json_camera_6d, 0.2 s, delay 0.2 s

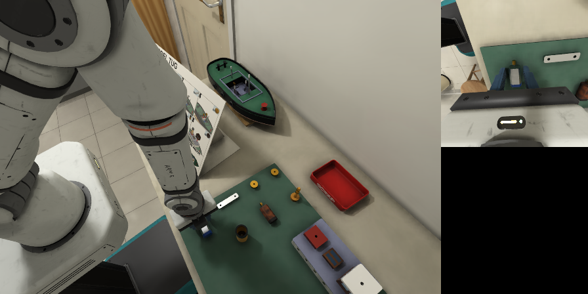R -58 216 638, 9 56 82, 86 -46 21, 37. Base. Camera 675, -10 -56 -82
{"arm": {"position": [-0.058, 0.216, 0.638], "rotation": [-0.495, -0.689, 0.529, 0.864, -0.456, 0.214], "gripper": 0.037}, "base": [0.000, 0.000, 0.000]}

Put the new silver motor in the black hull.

{"arm": {"position": [-0.058, 0.222, 0.647], "rotation": [-0.495, -0.688, 0.530, 0.864, -0.457, 0.212], "gripper": 0.037}, "base": [0.000, 0.000, 0.000]}
